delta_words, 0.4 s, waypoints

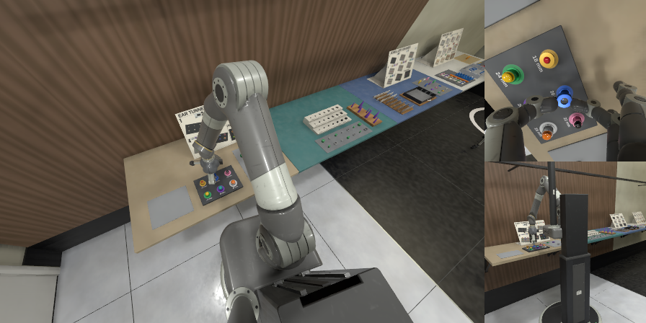R -165 815 476, 0 100 3, -4 -3 100, 20, tips 0 -24 158, 30 96 176, 0 19 160, -30 95 176. Base. Camera 871, 0 82 57, 100 0 0

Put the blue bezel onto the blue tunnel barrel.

R right 3 down 7 away 1 tipaway 0 close 14t500505498i500500500m500492496r500500500 B500500501
